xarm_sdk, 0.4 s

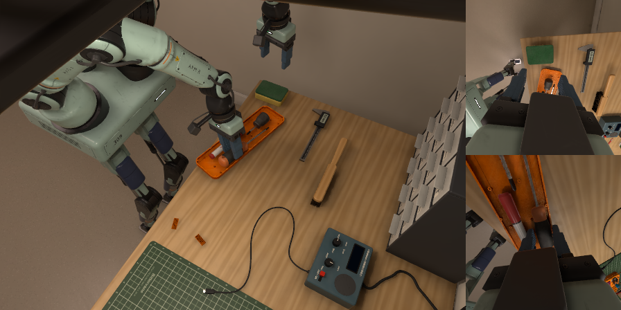R 386 12 34, 24 -7 -97, 92 -30 26, 37. L 387 266 182, 3 14 -99, 97 -24 0, 66. Camera 661 -476 800, -28 50 -82, 87 48 0
right.set_servo_cartesian([386.2, 11.5, 34.1, 165.2, -0.3, 72.2])
right.set_gripper_position(331)
left.set_servo_cartesian([387.2, 265.9, 181.6, -179.9, -8.2, 76.0])
left.set_gripper_position(597)

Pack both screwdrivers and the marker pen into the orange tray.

right.set_servo_cartesian([377.8, 12.1, 61.7, 165.2, -0.3, 72.2])
